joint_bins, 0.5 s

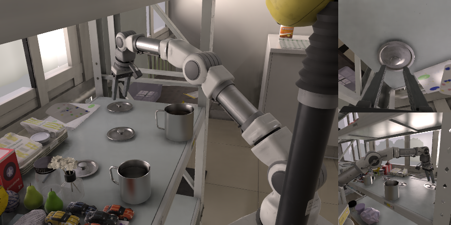R joints -11 53 6 38 -7 69 5, 734 161 55, 34 6 -94, -17 98 0, 39. Torso joints 150. Camera -330 539 485, 79 -45 -41, -49 -87 0

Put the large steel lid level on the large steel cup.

129 125 128 148 129 109 129 124 128
